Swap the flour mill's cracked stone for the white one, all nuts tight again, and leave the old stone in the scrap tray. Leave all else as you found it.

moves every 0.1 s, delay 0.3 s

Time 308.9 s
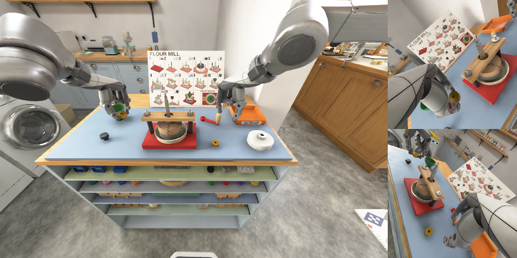C539 R527556341499600500444500583027t514520634i516581636m507547580r489543571e623502291 L438562345500600499461499408014t515470634i517430635m507451567r489453560e361502262

L492525494500516500500t499489497
L493528496500514500500t499490497e497506501
L495531498500508500500t499490498
L498530499500503500500t499490498
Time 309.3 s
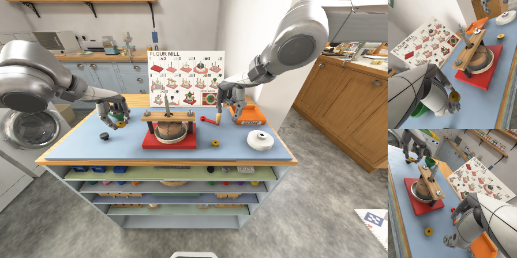C539 R527556341499600500444500583027t514520634i516581636m507547580r489543571e623502291 L434571343500600499441499420013t515470634i517430636m507451567r489453560e358508260

L500523499t499490498e498509508
L501513499t499489497
Lt499489497
Lt499489497
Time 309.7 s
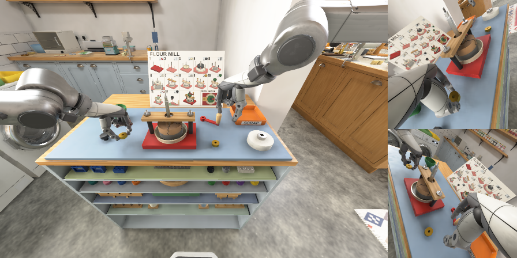C539 R527556341499600500444500583027t514520634i516581636m507547580r489543571e623502291 L433583343500600499435499424014t515470634i517431635m507451567r489453560e357510262

Lt499490497
Lt499490497
L501499499t499490498
L501500499t499490498
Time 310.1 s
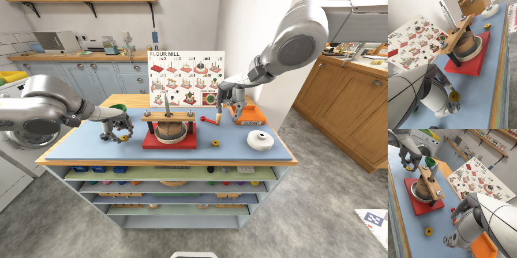C539 R527556341499600500444500583027t514520634i516581636m507547580r489543571e623502291 L433585343500600499435499424013t515470634i517430635m507451567r489453560e357511262

L501501499t499490498
L501502498t499489497
L501503498t499489497
L500504499t499490497
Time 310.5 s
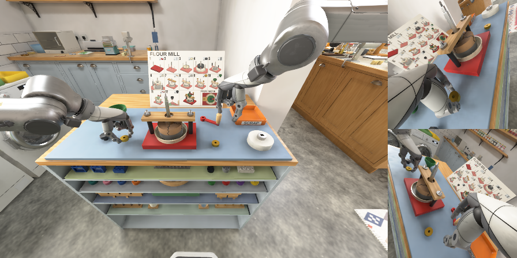C539 R527556341499600500444500583027t514520634i516581636m507547580r489543571e623502291 L433585343500600499435499424014t515470634i517431635m507451567r489453560e357511263

L500504500t499490498
L500503499t499490498
L501503499t499490498
L501503499t499489497
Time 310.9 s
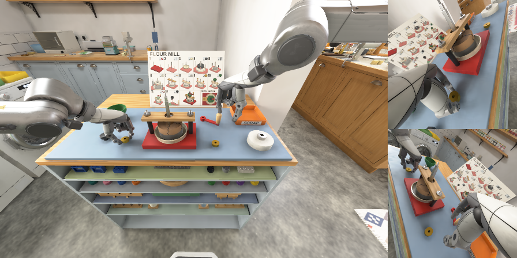C539 R527556341499600500444500583027t514520634i516581636m507547580r489543571e623502291 L433587343500600499435499424013t515470634i517431635m507451567r489453560e357512263

L500499499t499489497i501510497
Lt499489497
Lt499489497
Lt499490497i502510497
